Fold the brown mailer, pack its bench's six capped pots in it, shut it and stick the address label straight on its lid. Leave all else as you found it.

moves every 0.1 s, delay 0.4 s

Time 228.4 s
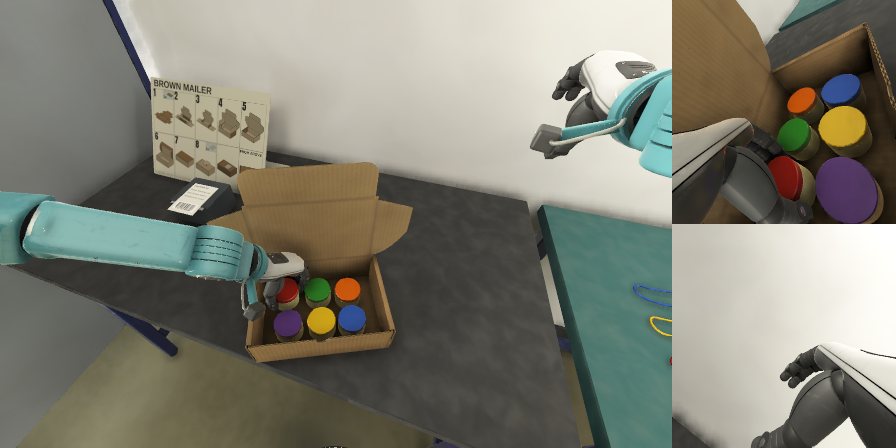C546 R577542341520579558526439575073t515502624i521590626m504591626e624512256 L475628321494600493431491428047t515489624i521427625m503426625e396547295 E504546

Lt500487499i500506499m501506499
Lt501496500i500502500m500502500
Lt501501500i500499500m499500500
Lt501501500m500499500
Lt500502500i500498500m500498500
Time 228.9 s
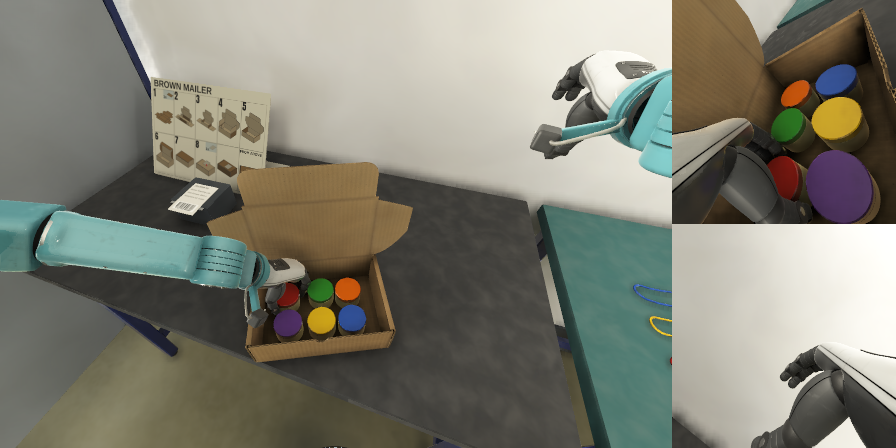C546 R577542341520579558526439575073t515502624i521590626m504591626e623512256 L475631321494600494431491428047t514489624i521427625m503426625e396549295 E504546

Lt500502500i500498500m500498500
Lt500505500i500492500m500493500
Lt500509500i500486500m500487500
Lt500506500i500487500m501488500
Lt500502500m501492500
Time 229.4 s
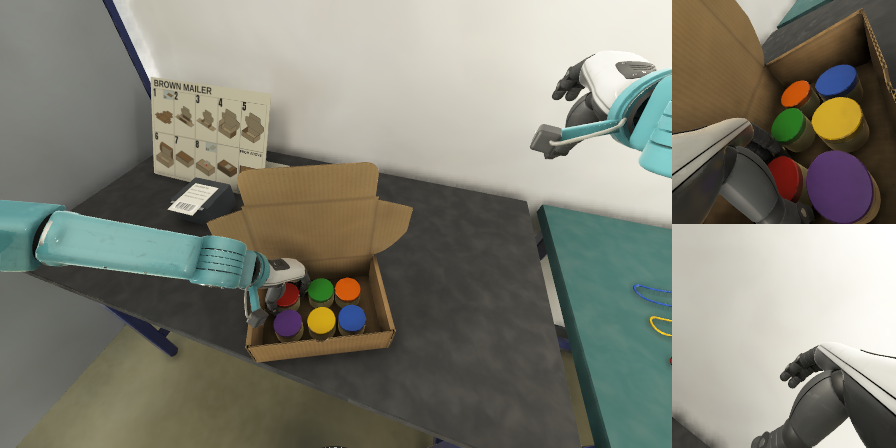C546 R577542341520579558526439575073t515502624i521590626m504591626e623512256 L475631321494600494431491428051t515491624i521425626m503424625e396549295 E504546

Lt500499500i500496500m501495500
Lm500496500
L501497501m500497499
L500481501i500499499
L500463501
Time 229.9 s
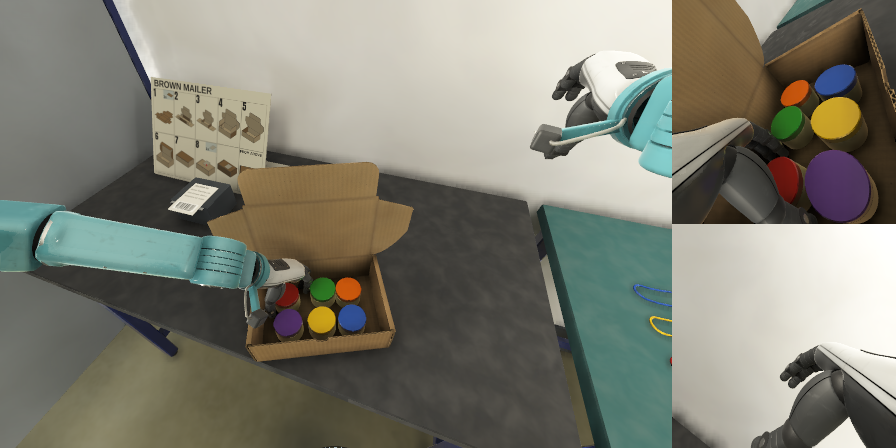C546 R577542341520579558526439575073t515502624i521590626m504591626e624512256 L475631321494600494431491428072t515499625i521411626m504412626e396549295 E504546

L500454500m499499500
L500453500i500501500e493470496
L500453500e496469496
L500453500m500501500e494470494
L500450500m500502500e496471493
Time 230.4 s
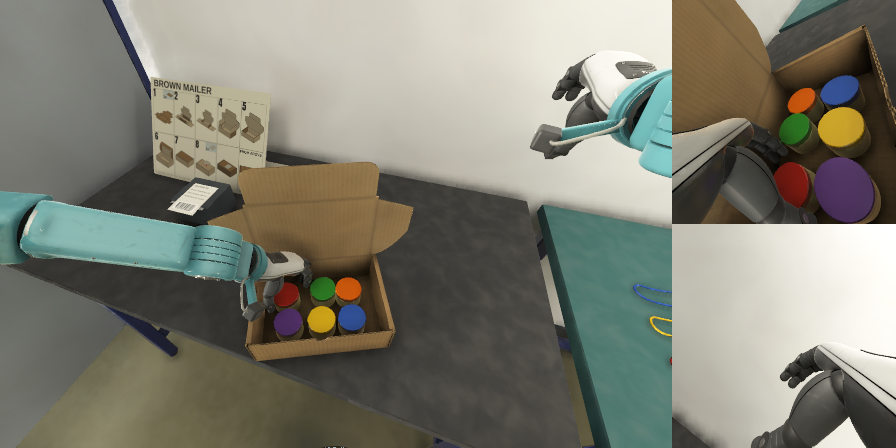C546 R577542341520579558526439575073t515502624i521590626m504591626e624512256 L475626321494600494431491428074t515498625i521409625m505408625e395544294 E504546

L500448500e495471492
L500447500e497473491
L500447499e496475490
L500446500e499476491
L500446500e500476491
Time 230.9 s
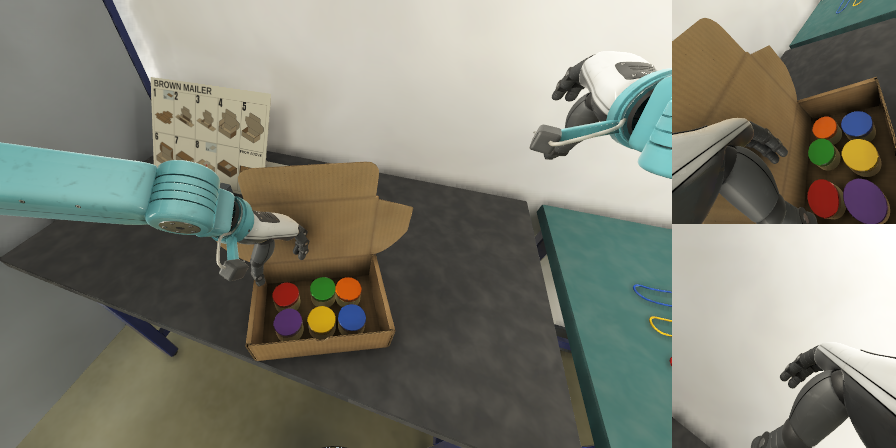C546 R577542341520579558526439575073t515502624i521590626m504591626e623512256 L475598321494600494431492428074t515498625i521409625m504408625e392529291 E504546

L500446500e502478492
L499448500500500500500e502480492
L495450504503497499500e500482490
L489454508506493498500e496485487
L484467511508489497500
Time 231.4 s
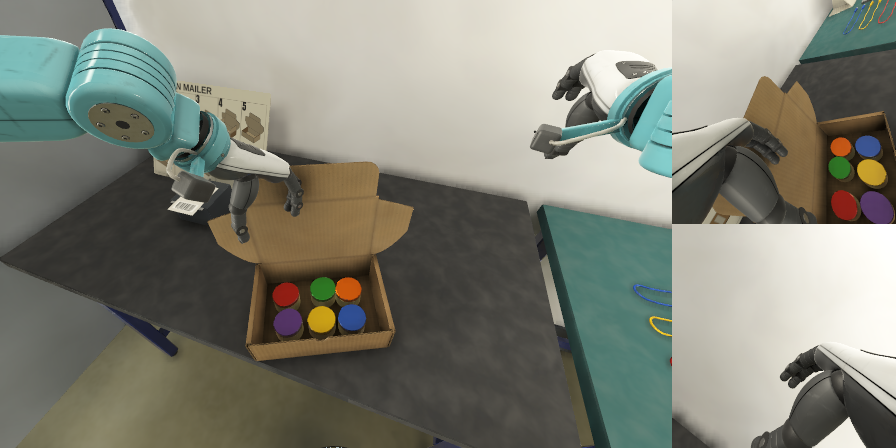C546 R577542341520579558526439575073t515502624i521590626m504591626e623512256 L475569321494600494431492428073t515498625i521409625m504409625e391515286 E504546

L481480513510487497500
L479490514511486497500
L479495515512486497500
L479499515512485497500
L480501514512485497500
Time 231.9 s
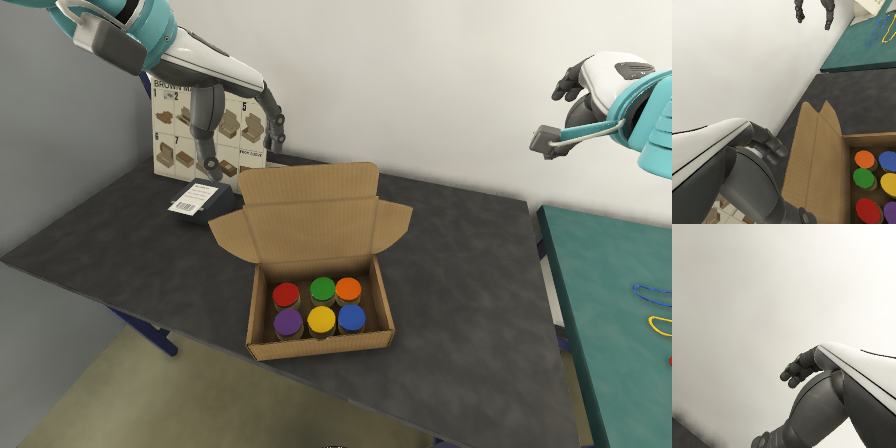C546 R577542341520579558526439575073t515502624i521590626m504591626e623512256 L471544325497600501438499421073t515498625i521409625m504409625e389507280 E504546

L480502514512486497500
L480502514511486497500
L480502515511486497500
L480502515512486497500
L480502514512486497500e495506496
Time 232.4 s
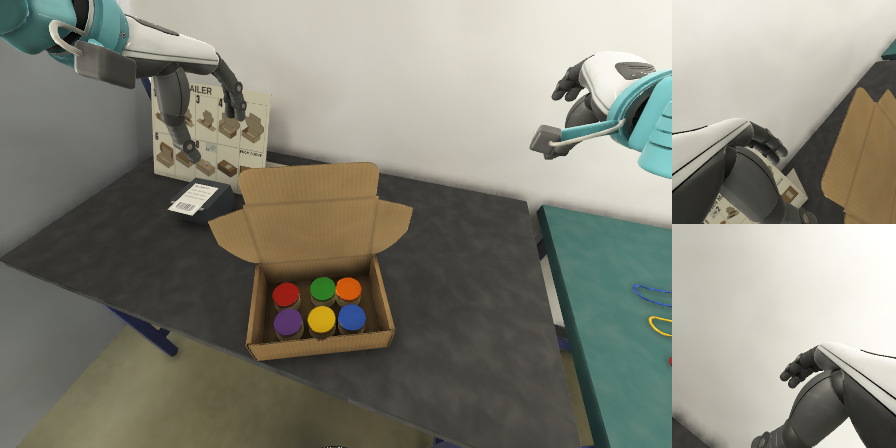C546 R577542341520579558526439575073t515502624i521590626m504591626e624512256 L461541332500598520459518410073t515498625i521409625m504409625e382510274 E504546

L481502514512486497500
L481501515512486497500
L481502515511486497500
L480502515511486497500
L482502513511487497500
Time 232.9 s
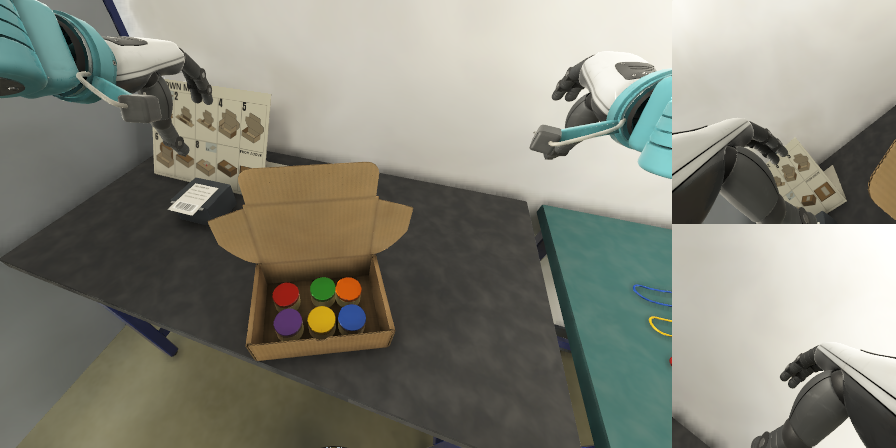C546 R577542341520579558526439575073t515502624i521590626m504591626e624512256 L449542342497591542488542410073t515498625i521409625m504409625e379515271 E504546

L489501508507491498500
hold
hold
hold
B497499505
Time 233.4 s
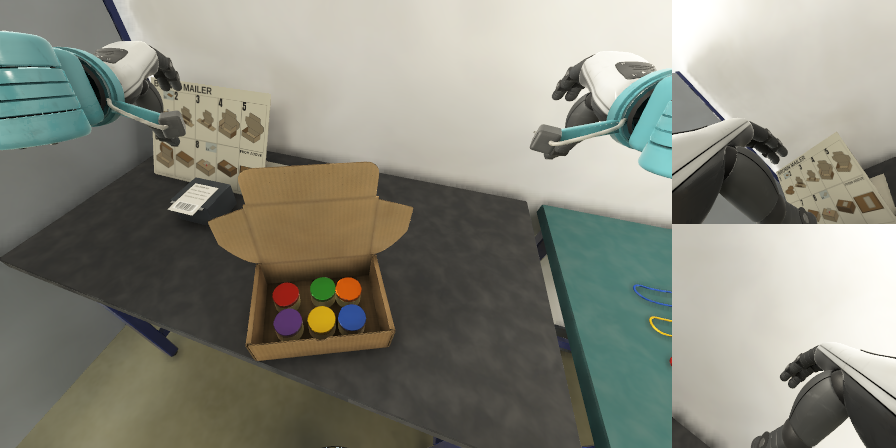C546 R577542341520579558526439575073t515502624i521590626m504591626e623512256 L439542349491581558510558419073t515498625i521409625m504409625e378519273 E504546

B489495520
B478491537
B471488548
B471488549
B477491539
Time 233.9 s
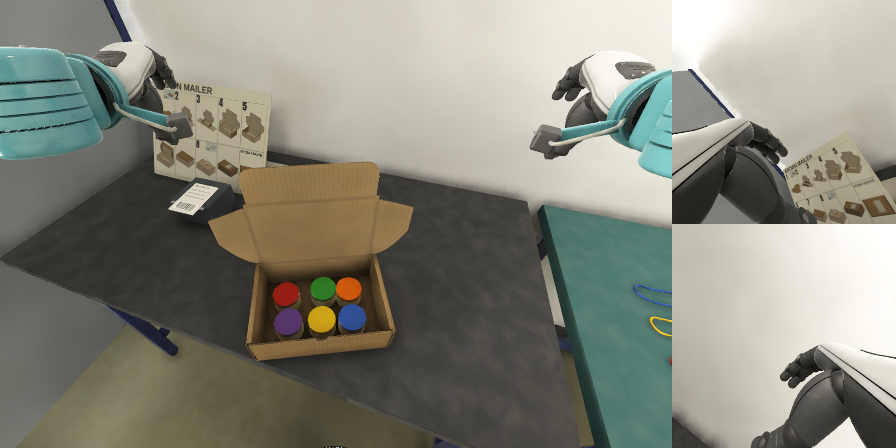C546 R577542341520579558526439575073t515502624i521590626m504591626e623512256 L437542351488579560515561423073t515498625i521409625m504409625e379519273 E504546

B488496520
L500501503500500500500
hold
hold
L500500499
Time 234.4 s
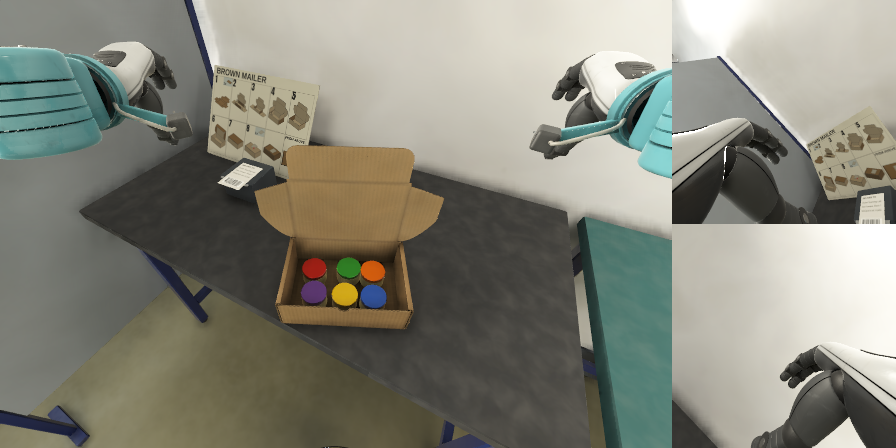C546 R577542341520579558526438574073t515502624i521590626m504591626e623512257 L437542351488579560515562423073t515498625i521409625m504409625e379519274 E504546

hold
hold
hold
hold
R496502500500493497500t500499500i500502500m500502500 L504502499500507503500t500501500i500499500m500499500
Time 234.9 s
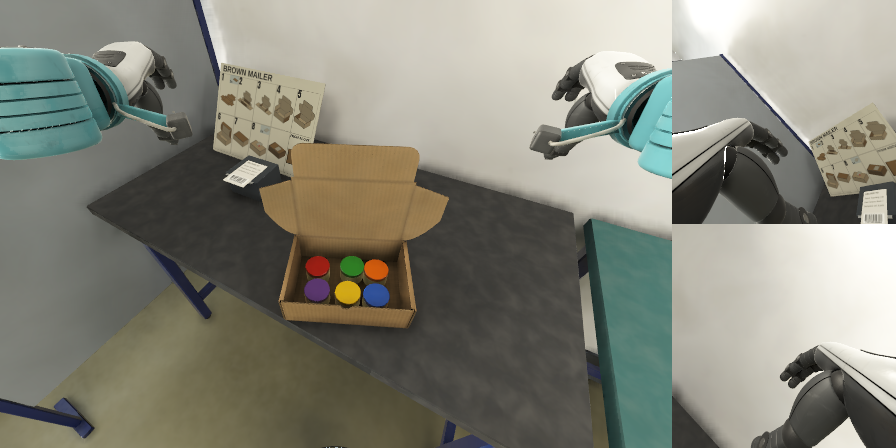C546 R577542341520579558526439575073t515502624i521590626m504591626e623512256 L437542351488579561515562423073t515498625i521409625m504409625e378519274 E504546

R491505500499485494500t500495500i500506500m500505500 L509504499500515506500t500505500i500495500m500495500
R490506500499482493500 L511505499500518507500
R490505500499482494500 L511505499500518506500
R490505501499482494500 L510506499500518506500
R490505501499482494500 L510506499500519506500
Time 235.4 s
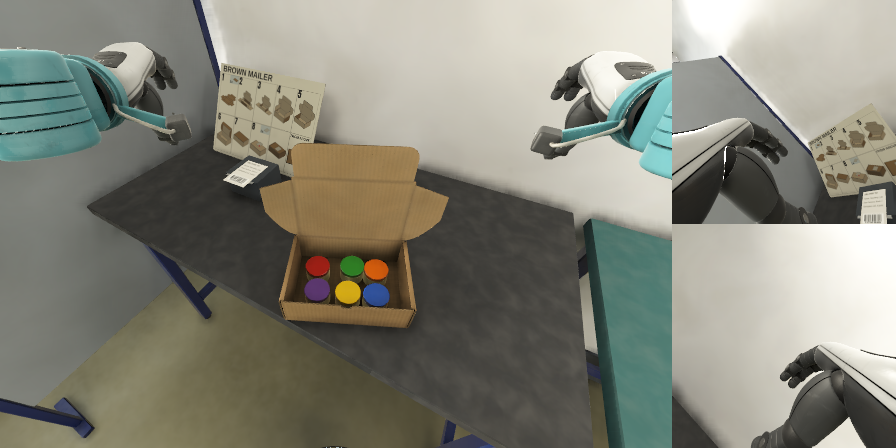C546 R577542341520579558525438575073t515502624i521590626m504591626e624513255 L437542351489579561514562423073t515498625i521409625m504409625e378520273 E504546

R490505501499482494500e506506489 L510505499500519506500
R490505501499481494500 L510504500501518506500
R490505501499482494500 L510504500501518507500
R490506501499482494500e503508496 L511506500500518507500
R490505501500482494500 L510505500500518506500e499496496
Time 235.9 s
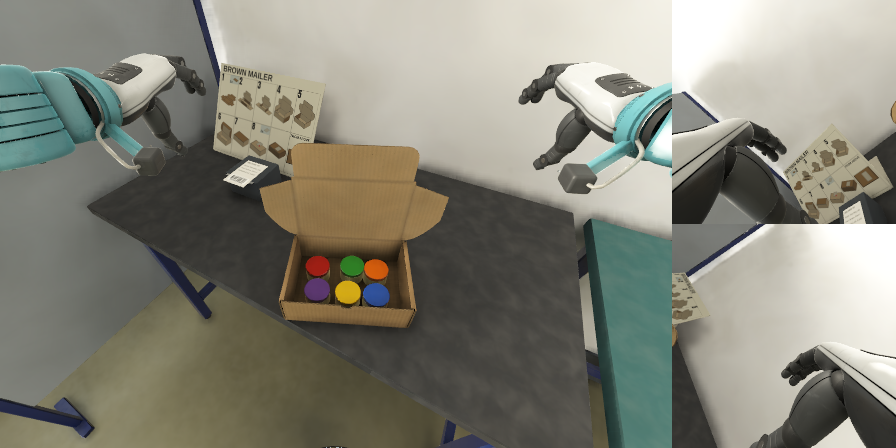C546 R570545341509578562488439579083t515497624i521596626m504596626e629518249 L444546350500578562477561424083t515503624i521405625m504404625e373525267 E504546

R490505501499482493500 L510505499500518506500
R489505501499482493500e500500502 L511505499500518507500
R489506501499482493500e499502505 L511506500499518507500
R490506502499482494500e498498506 L511505500500518507500e505490505
R490504502499482494500e496495508 L510504500500518507500e505493507
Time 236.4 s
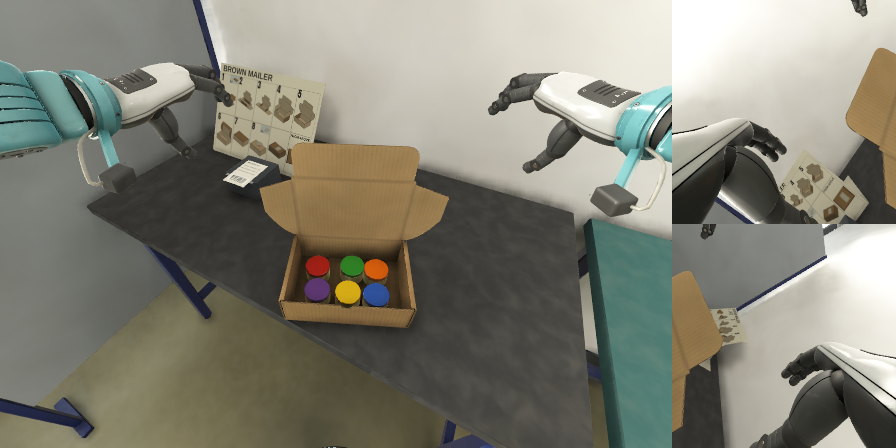C546 R564548342497579562455444570083t515497624i521596626m504596626e630521246 L450548350512579561446556438083t515503624i521405625m504404625e371526263 E504546

R490504501499482493500e496498510 L510505500500518507500
R490505501499482493500 L511505500500518506500
R490506502499482493500 L512505500500518506500
R488506501499481493500 L512505500500519507500
R488505501499481494500 L511505499500519507500
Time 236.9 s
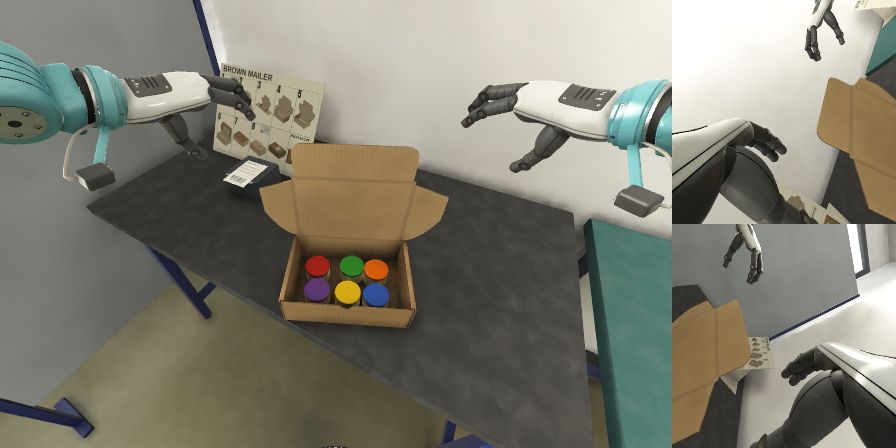C546 R558551342487581557429452551083t515497624i521596626m504596626e629520249 L456551350521581555422547460083t515503624i521405625m504404625e374521266 E504546

R489504501499481494500 L511505499500519506500
R489505501500482494500 L512505500501518506500
R489505501500482494500 L512505500501518507500
R489505502499482493500 L511505500500518507500e517498520
R489505502499482493500 L511505500500518507500e519495520
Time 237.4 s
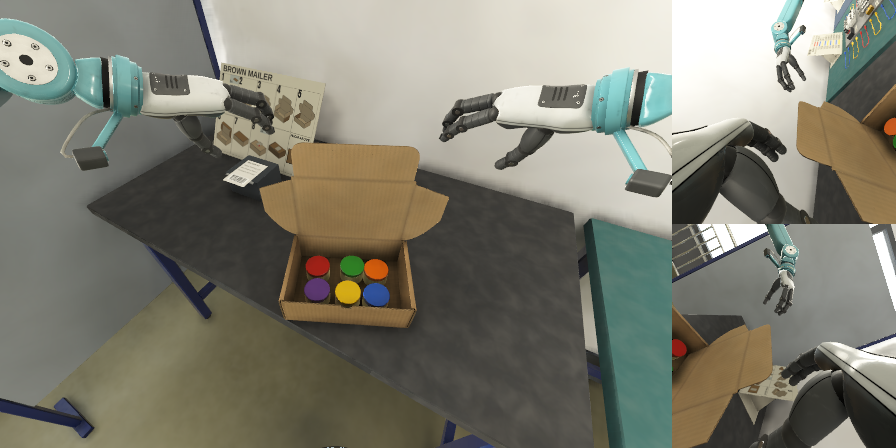C546 R553554343481584551411463528083t515497624i521596626m504596626e627523257 L462554349527584548409538485083t515503624i521405625m504404625e378524274 E504546

R489506502499482493500 L511506500500518507500e520498521
R489508502499482493500 L511507500500518507500e521500520
R489510502499483493500 L512510501500517507500
R489515502499484494500e481500520 L511515501500517507500
R491528501499487495500e485506516 L509528500500513505500
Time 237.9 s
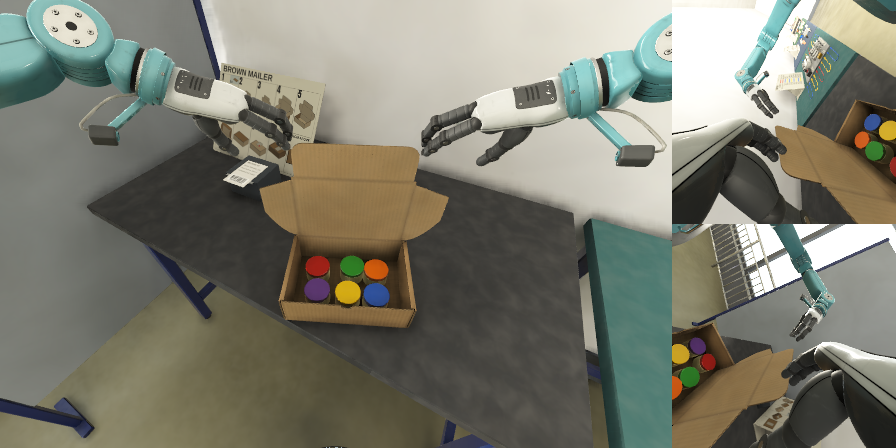C546 R546557343474587541403475493083t515497624i521596626m504596626e620525269 L468557349531587537405525521083t515503624i521405625m504404625e386524285 E504546

R495538501500491496500e491513511 L506538500500508503500
R498528500500496498500 L502528500500504502500
R499510500 L501510500
R500501500500500500500
R500500500
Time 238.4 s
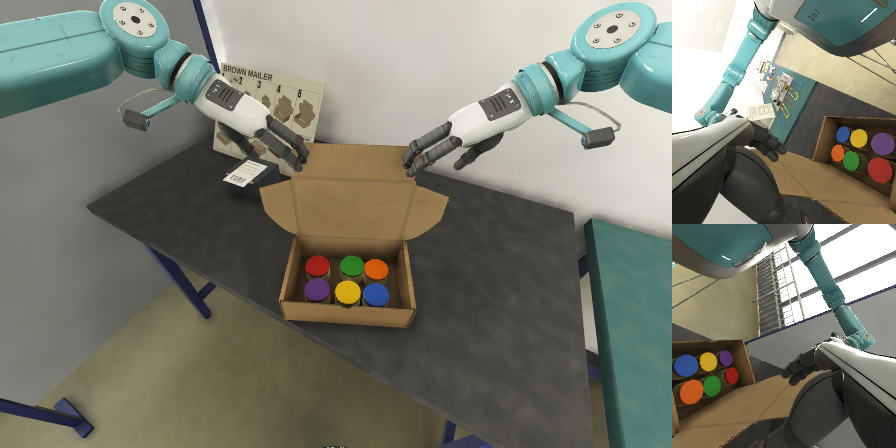C546 R540565344473591532408485464083t515497624i521596626m504596626e610526280 L474565349531591527414514549083t515503624i521405625m504404625e397526295 E504546

hold
hold
hold
Le499506500
Le499514501
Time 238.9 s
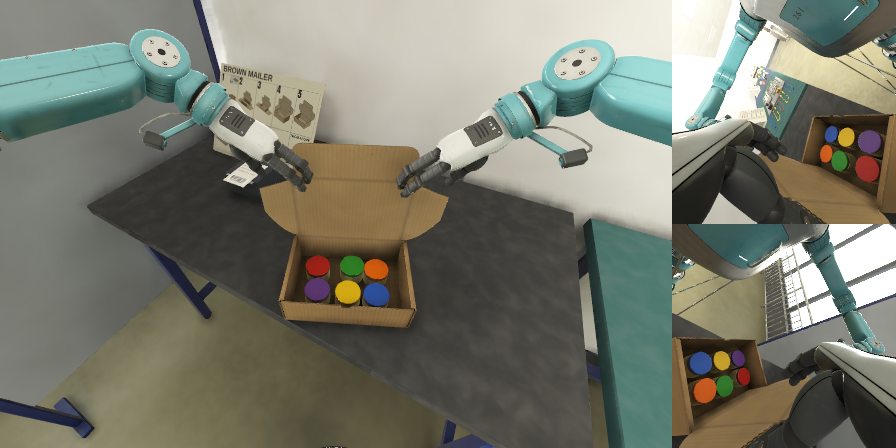C546 R540572344473591530409487460083t515497624i521596626m504596626e609530282 L475572349530592526416513552083t515503624i521405625m504404625e398529296 E504546

R500500500 Le499520501
Le500522501
Le501522501
Le503524501
Le504523501
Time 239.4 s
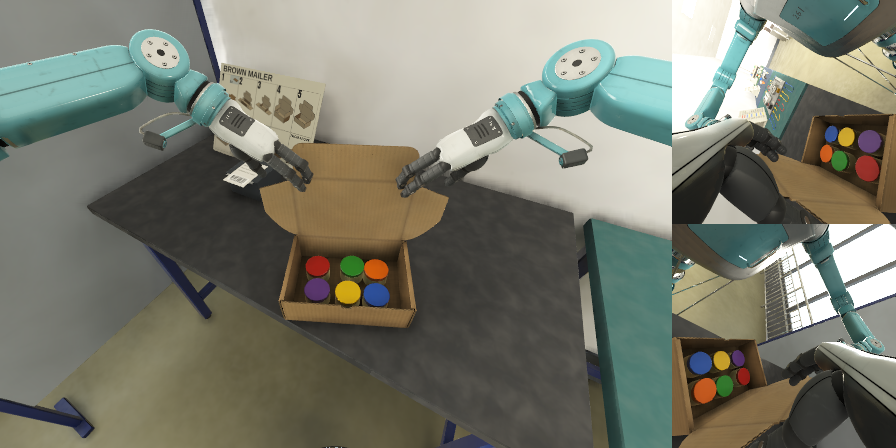C546 R540572344474591530409487460083t515497624i521596626m504596626e609529281 L475572349530592526416513552083t515503624i521405625m504404625e398532296 E504546

Le506522502
Le507523501
Le510524502
Le511523502
Le512522501
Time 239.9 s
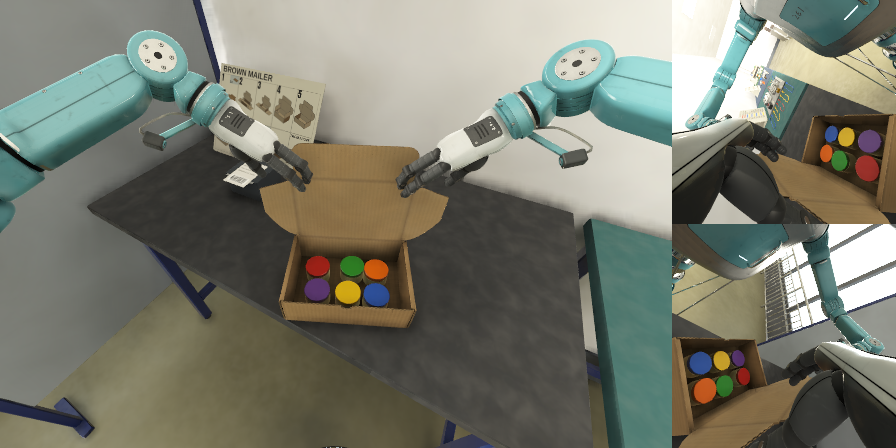C546 R540572344474591530409487460083t515497624i521596626m504596626e609529281 L475572349530592526416513552083t515503624i521405625m504404625e399544297 E504546

L500500500
hold
hold
hold
hold
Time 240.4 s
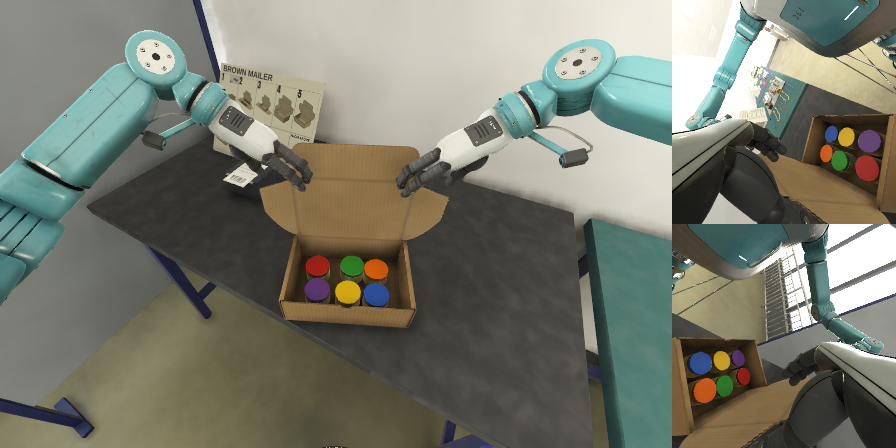C546 R540572344474591530409487460083t515497624i521596626m504596626e610530281 L475572349530592526416513552083t515503624i521405625m504404625e405556298 E504546

Re501508500
Re502518500
Re501522501
Re499522502
Re497522503 L500500500
Re496522503
Re495522503
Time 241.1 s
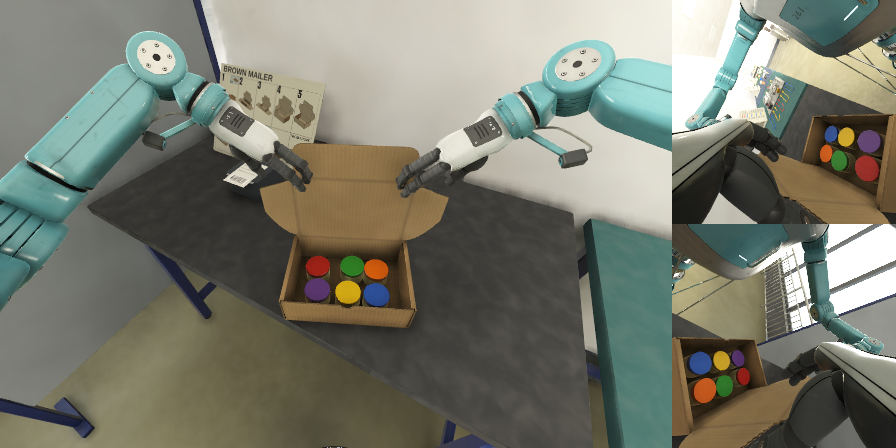C546 R540572344474591531409487460083t515497624i521596626m504596626e610533282 L475572349530592526416513552083t515503624i521405625m504404625e405557298 E504546

Re494522503
Re492522503
Re492519503 Le502503500
hold
hold
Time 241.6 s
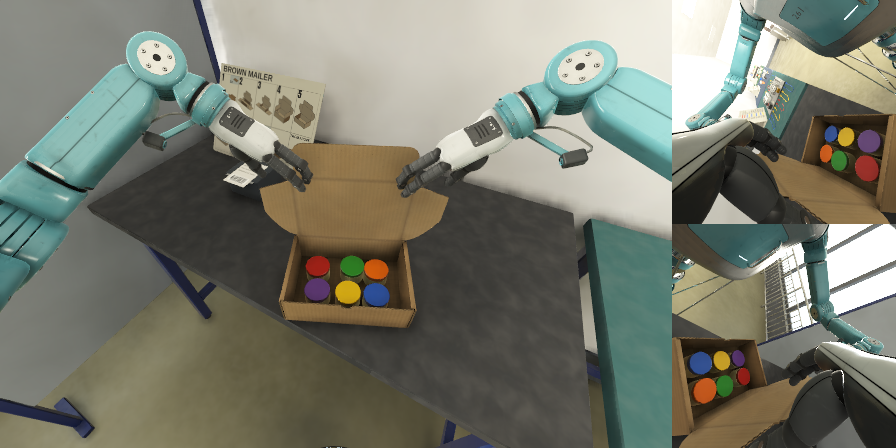C546 R540572344474592530409487460083t515497624i521596626m504596626e608545283 L475572349530592526416513552083t515503624i521405625m504404625e405557298 E504546

hold
hold
R501501513493500500500 L501501513493500500500
R502503525486500501500 L501503525486500501500
R501510526485500501500 L502510526485500501500
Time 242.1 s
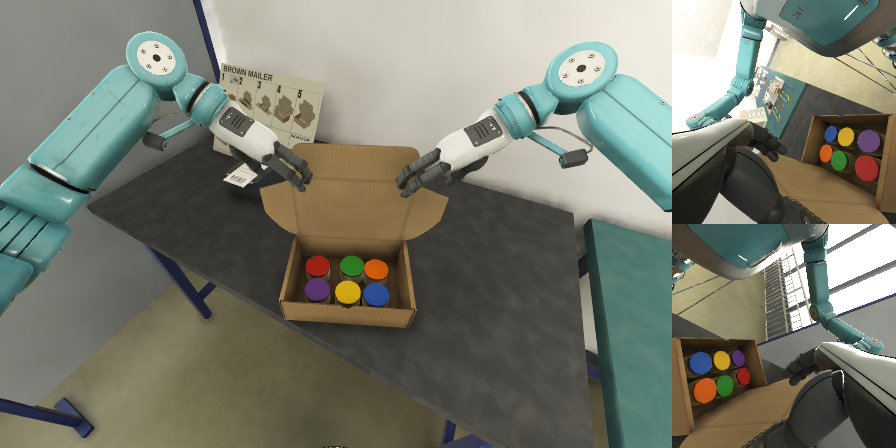C546 R540572344474591530409487461083t515497624i521596626m504596626e606552284 L475572349530592526416513552083t515503624i521405625m504404625e406558298 E504546

R500518518489500501500 L502518518489500501500
R500524508494500500500 L501524508495500501500
R500529501 L500529501
R500531499 L499532499
R500529498501502500500 L499529499500498500500
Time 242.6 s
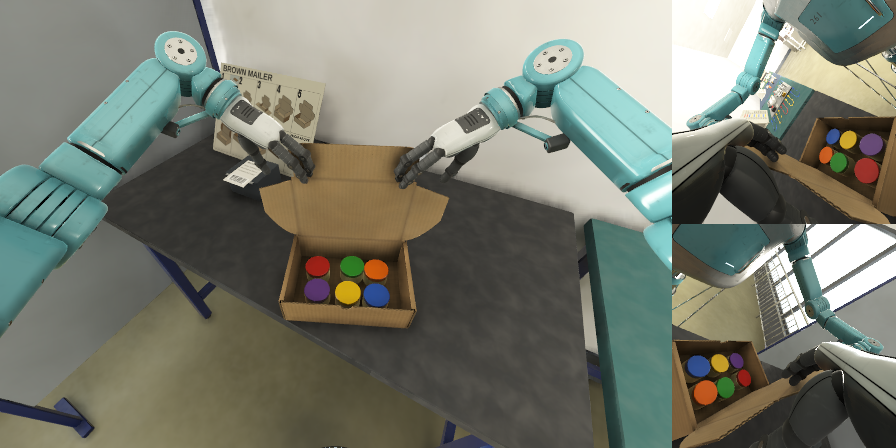C546 R540574351472595516409480463083t515497624i521596626m504596626e595549291 L475574356530595511416521550083t515503624i521405625m504404625e416553304 E504546

R499518495501508501500 L500517496500493499500
R499505492500514503500 L501505492500486497500
R499498491500516504500 L500499490500483496500e467516481
R498498491500517504500 L500498490500483496500
R498498492501518504500m500500499e527506478 L501498492499483496500
